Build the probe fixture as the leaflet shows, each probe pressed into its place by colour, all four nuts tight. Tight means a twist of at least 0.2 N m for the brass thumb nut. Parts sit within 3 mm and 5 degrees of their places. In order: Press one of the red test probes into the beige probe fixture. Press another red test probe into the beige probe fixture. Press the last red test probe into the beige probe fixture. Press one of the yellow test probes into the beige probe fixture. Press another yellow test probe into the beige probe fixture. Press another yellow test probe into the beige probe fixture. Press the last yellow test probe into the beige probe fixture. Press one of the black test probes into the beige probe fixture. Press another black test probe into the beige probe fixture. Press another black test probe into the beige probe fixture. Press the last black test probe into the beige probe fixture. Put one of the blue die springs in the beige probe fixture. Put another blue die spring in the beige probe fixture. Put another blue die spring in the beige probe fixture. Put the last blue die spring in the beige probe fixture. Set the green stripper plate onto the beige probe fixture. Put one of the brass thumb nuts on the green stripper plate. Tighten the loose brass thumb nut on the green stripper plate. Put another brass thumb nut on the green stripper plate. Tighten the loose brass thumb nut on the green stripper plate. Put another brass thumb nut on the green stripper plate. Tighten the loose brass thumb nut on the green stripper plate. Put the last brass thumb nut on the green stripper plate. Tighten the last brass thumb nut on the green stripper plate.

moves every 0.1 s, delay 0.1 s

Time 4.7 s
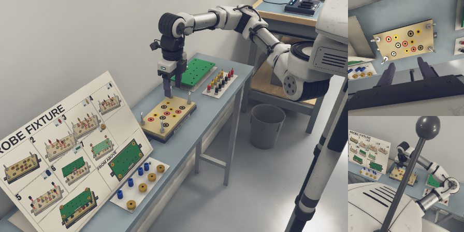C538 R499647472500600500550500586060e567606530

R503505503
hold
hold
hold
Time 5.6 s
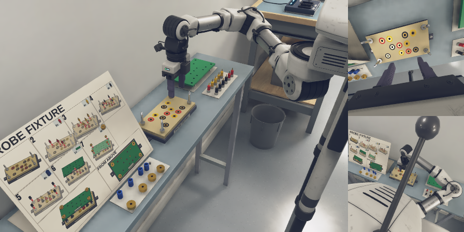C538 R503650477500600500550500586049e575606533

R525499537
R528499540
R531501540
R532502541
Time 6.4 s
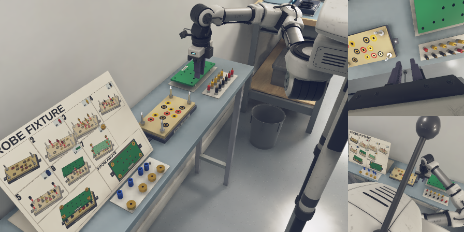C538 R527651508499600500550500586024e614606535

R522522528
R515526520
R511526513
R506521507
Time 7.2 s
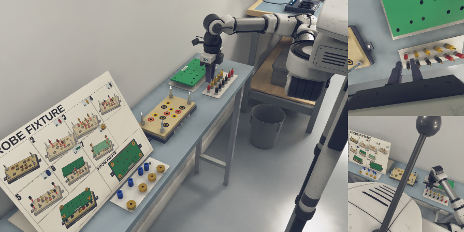C538 R536665520500600500550500587024e625615534

hold
hold
R499503500
R499507500
R499513500
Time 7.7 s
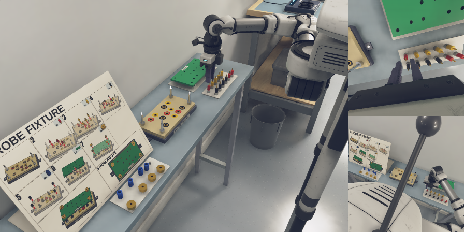C538 R536666520500600500550500586024e625616534

R499518500
R499520500
R500519501
R500515501
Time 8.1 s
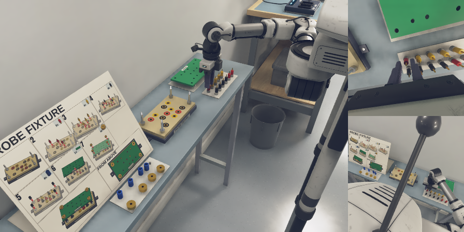C538 R536674520500600500550500586024e625619534

R500511501
hold
hold
hold
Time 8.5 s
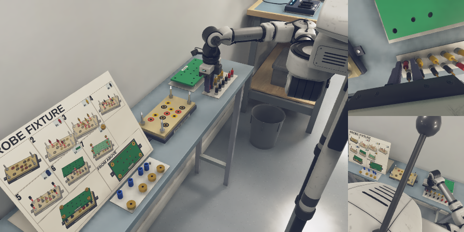C538 R536677521500600500550500586024e625621534

R500500500500500500476
hold
hold
hold
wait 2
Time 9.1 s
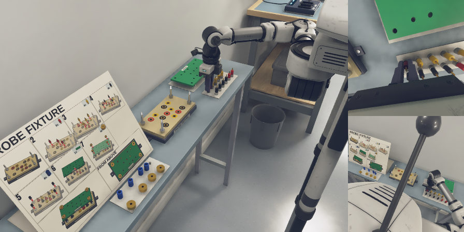C538 R536677521500600500550500586012e625621534

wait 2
R501496500
R502491500
R502482500
R501474500
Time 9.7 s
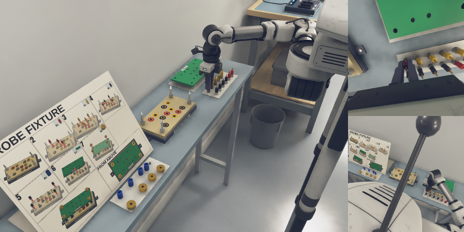C538 R536673521500600500550500587012e625619534

R499465499
R496460496
R488461487
R480468479
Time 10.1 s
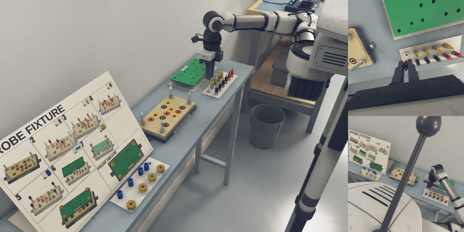C538 R534658519500600500550500586012e623611534

R472480471
R468490468
R467498466
R468501466
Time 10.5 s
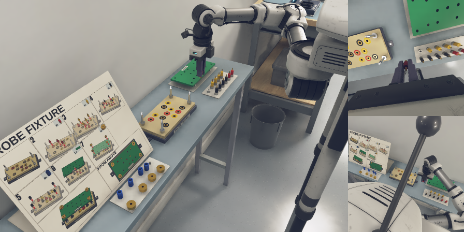C538 R522652506500600500550500586012e606605536

R467501465
R465500465
R465500464
R466500463
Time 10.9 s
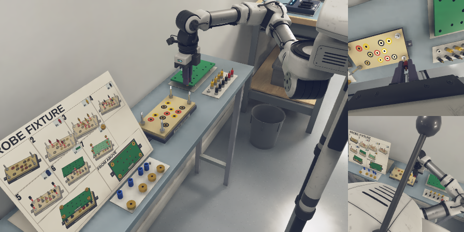C538 R508653492500600500550500586012e587602535

R467502464
R469506466
R474519472
R480530479
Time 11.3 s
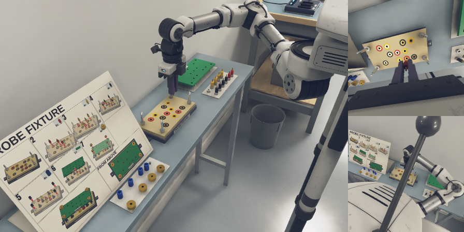C538 R496656478500600500550500586012e569602530

R489533488
R495528496
R499520500
R500513501
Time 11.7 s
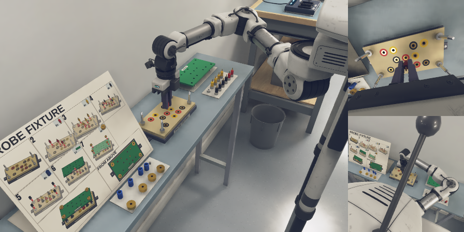C538 R493668475500600500550500586012e565607529

R500506501
hold
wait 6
R499501499
R499502499
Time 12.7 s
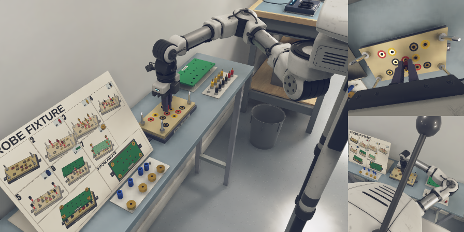C538 R493669475500600500550500586012e565608529

R499503500
R499503500
hold
hold
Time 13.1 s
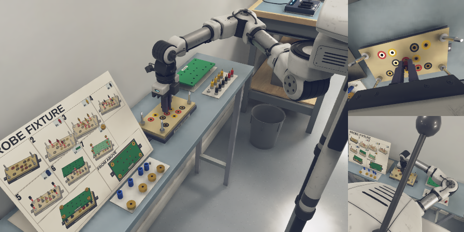C538 R492670475500600500550500586012e564609529

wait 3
R501501500
R501503501
R501504501
R500504500
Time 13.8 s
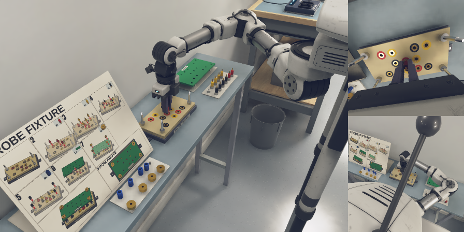C538 R492671475500600500550500587012e564609530

R500505500
R500505500
R500505500
R500506501
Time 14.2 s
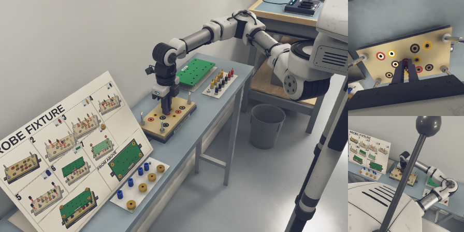C538 R492672475500600500550500586012e564610530

hold
hold
hold
hold
hold
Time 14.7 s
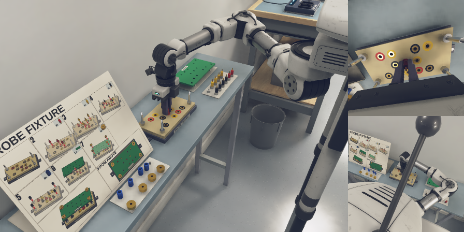C538 R492673475500600500550501587012e564610530

R500504500
R500505500
R500506500
R500506500
hold
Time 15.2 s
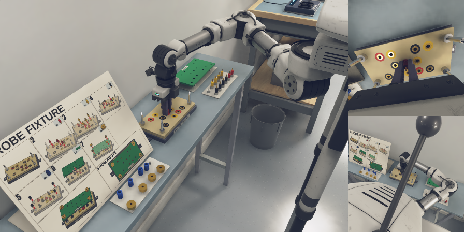C538 R492674475499600500550500586012e564610530

hold
hold
hold
hold
R500506500
R500507500
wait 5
R500505501
R500502501
R499501501
R499499500
hold
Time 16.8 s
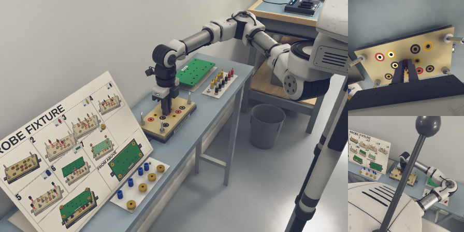C538 R492674475500600500550500586012e564610530

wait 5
R500500501500500501514
R500501501500500501508
hold
hold
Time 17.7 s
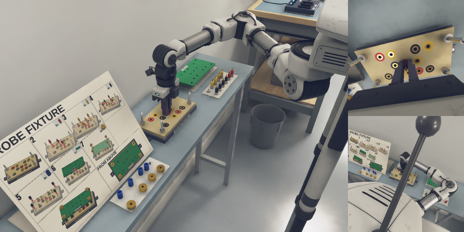C538 R492674475499600500550501587025e564610530

R500500500
hold
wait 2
R500497500
R500492500
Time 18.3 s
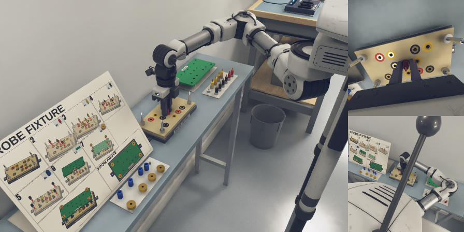C538 R492674475499600500550501586020e564610530

R500484500
R501477500
R503469502
R508466506
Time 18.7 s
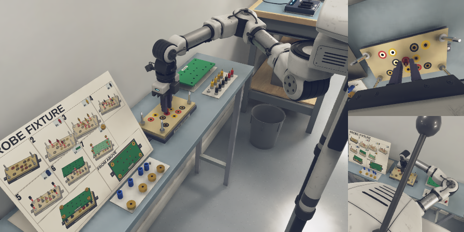C538 R493666475499600500550501587020e566606529

R518473518
R529484531
R535493538
R537498539
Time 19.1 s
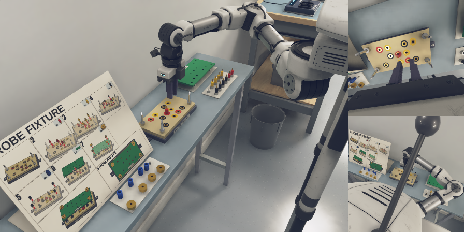C538 R501656484499600500550501586020e580603533

R537501539
R536500539
R537499537
R538498535
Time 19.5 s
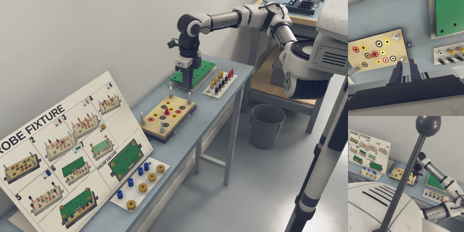C538 R516656500499600500550501587020e602606536

R538498535
R537499535
R537502535
R537502534
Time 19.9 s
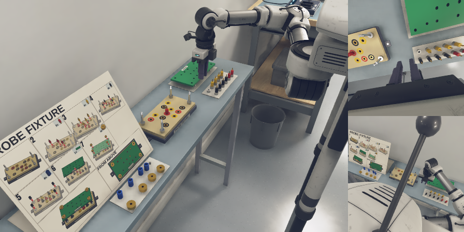C538 R531656514499600500550501587020e621609534

R537502536
R537502538
R536502539
R535502537
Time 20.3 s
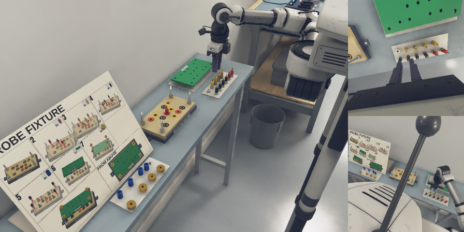C538 R546657529499600500550501587020e638613529

R534507535
R533515532
R523526522
R512534512
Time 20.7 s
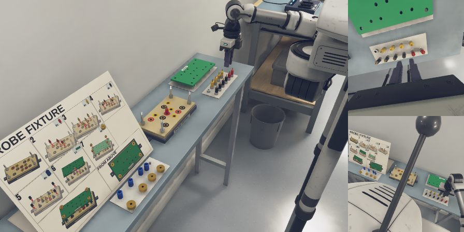C538 R560661543499600499550501587020e648618524

R504534503
R501528500
R500519499501500500500
R500512500
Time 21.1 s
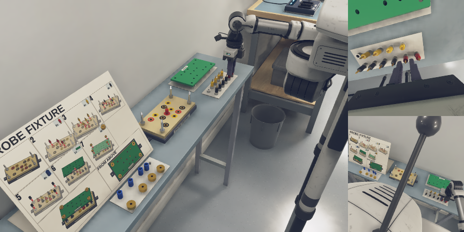C538 R562673544499600500550501587020e649624523

R500506500
hold
hold
R500499500500500500480
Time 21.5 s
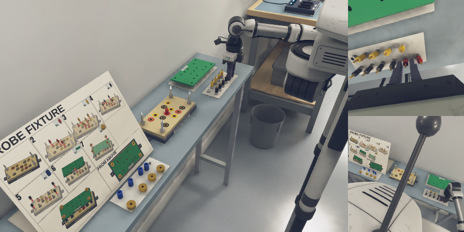C538 R562676544499600500550500587020e650625523

hold
hold
hold
R500500500500500500508
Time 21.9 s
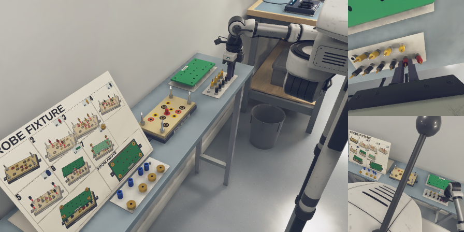C538 R562676544499600500550500587012e650625523

hold
hold
hold
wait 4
R498500501
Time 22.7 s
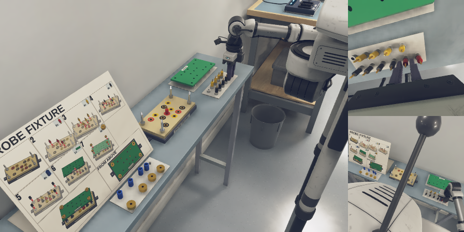C538 R562676544499600500550500587020e650625523

R497500503500500500480
hold
hold
hold
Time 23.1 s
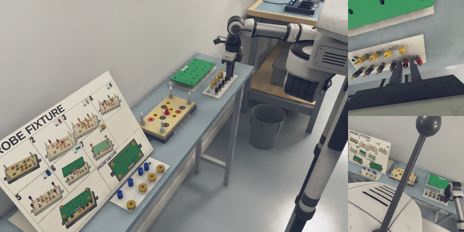C538 R561676545499600500550500587013e649624524

hold
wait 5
R499496500
R499491500
R500483500
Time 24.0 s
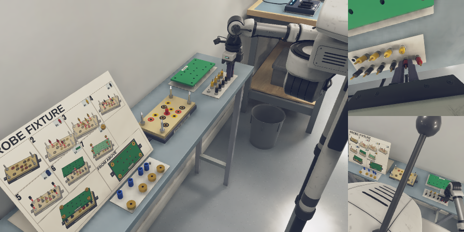C538 R561675545499600500550500587012e648624524

R500476500
R501468498
R499464495
R490463487
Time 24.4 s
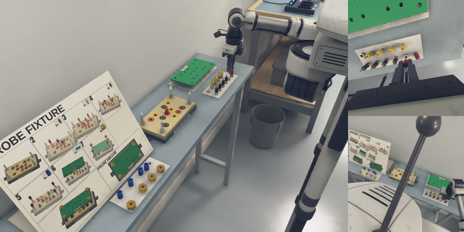C538 R561664545499600500550500587012e648617524

R479467477
R471479467
R467492461
R465500459
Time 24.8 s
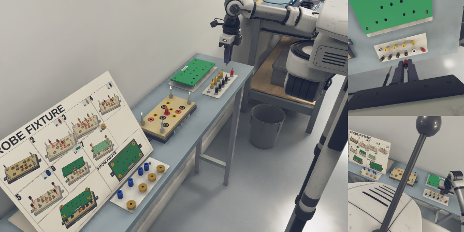C538 R552653534500600500550500587012e639610528

R465502460
R467501459
R468500458
R467499459e459487508
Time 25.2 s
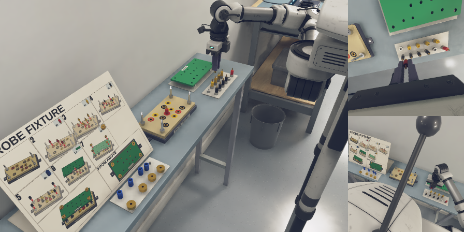C538 R538653518500600500550500587012e625607533

R465499460
R464499460
R464499460
R464501460
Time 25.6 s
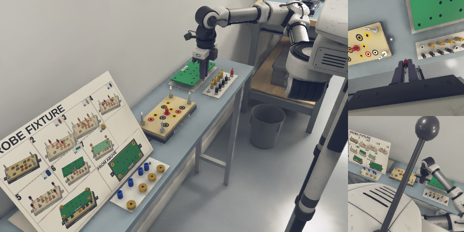C538 R524653501500600500550500587012e605602535

R464501461
R464502461
R467506461
R474517469
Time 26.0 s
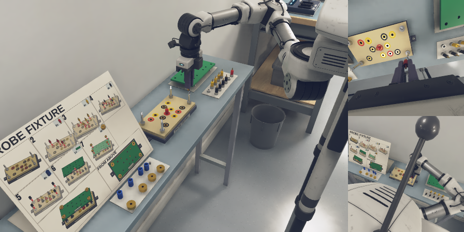C538 R510653485500600500550500587012e583599533

R482527479
R490530490
R497527497
R501519500
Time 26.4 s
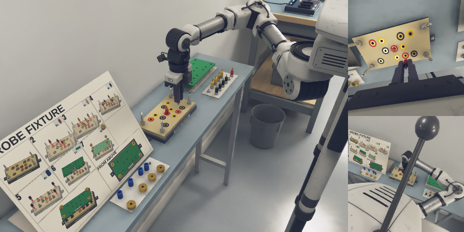C538 R503664477500600500550500587012e575603532

R501513499
hold
R500503500
hold
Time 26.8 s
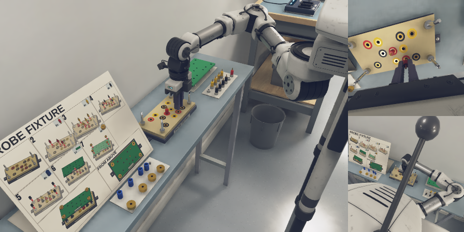C538 R503668477499600500550500587012e575605532

hold
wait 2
R501501500
R501503500
hold
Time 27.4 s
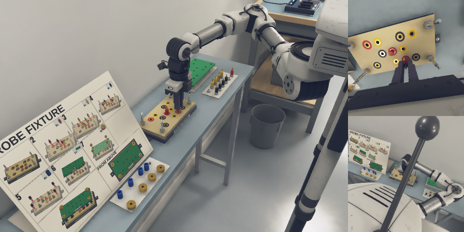C538 R504669477499600500550500587012e575605532

R500504500
R499504500
R499506500
R500506500
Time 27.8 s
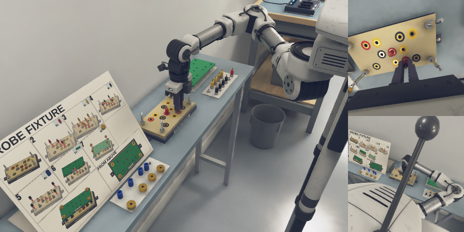C538 R503670477499600500550500587012e575606532

R500507499
R500507499
R500508499
R500508499
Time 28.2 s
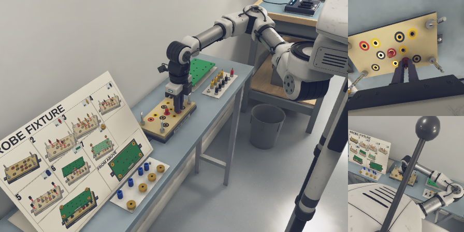C538 R503672477499600501550500586012e574607533

R500507499
R500507499
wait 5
R501504499
R501502500
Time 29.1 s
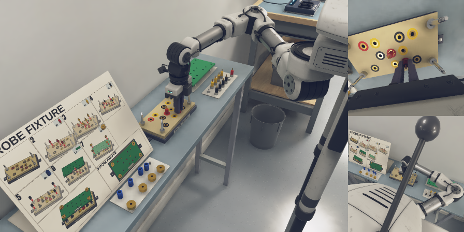C538 R503672477499600501550500587012e574607533

R501500500
hold
R501499499
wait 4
R501500500
R501501500500500499515
R502501500500500499508
hold
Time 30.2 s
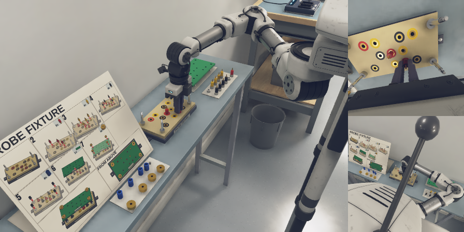C538 R503672477499600500550500587012e575607533

hold
hold
hold
hold
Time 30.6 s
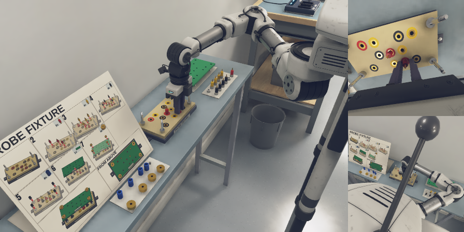C538 R504673477500600500550500587020e575607533

hold
R499496500
R499491500
R499484500
R501478500
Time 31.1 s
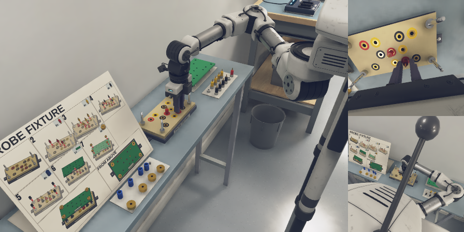C538 R504669477500600500550500587020e575605532

R503470504
R507468510
R516476521
R526488531
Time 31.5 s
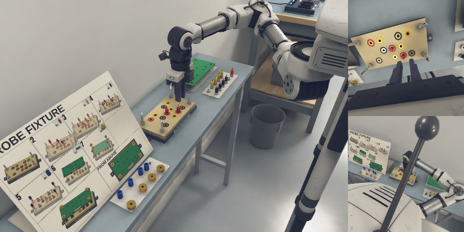C538 R507658481500600500550500587020e581601533

R531496538
R531498540
R531501541
R533502541500500500500e551506500
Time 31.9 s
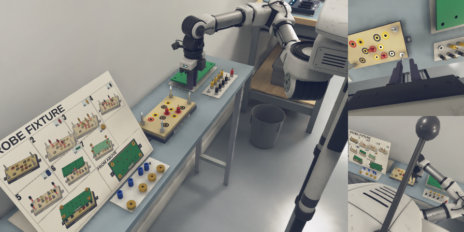C538 R519657497499600500550500587020e601603535

R535501541
R536499541
R534499540
R532499539
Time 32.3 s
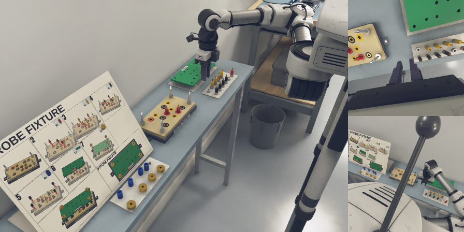C538 R533657514499600500550501587020e622606533

R532499540
R533499541
R533499541
R532499540
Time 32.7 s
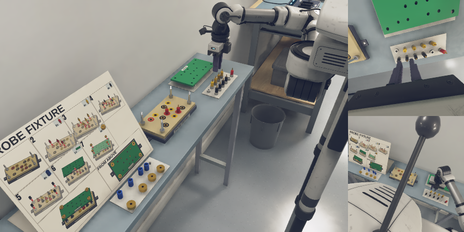C538 R547656530499600500550501587020e637610529

R532501540
R532505539
R531511537
R528517534
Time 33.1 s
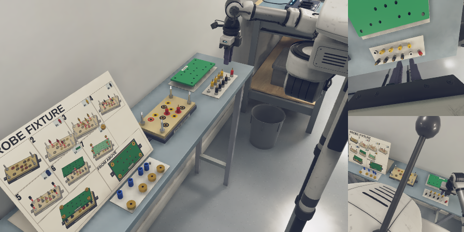C538 R560658546499600500550501587020e646613524

R519526523
R509533511
R503532503
R500527501
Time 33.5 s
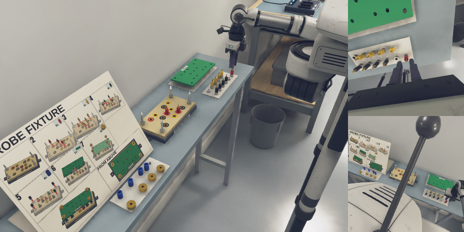C538 R565670553499600500550501587020e650620523

R500519501
R499512500
R500506500
R500502500
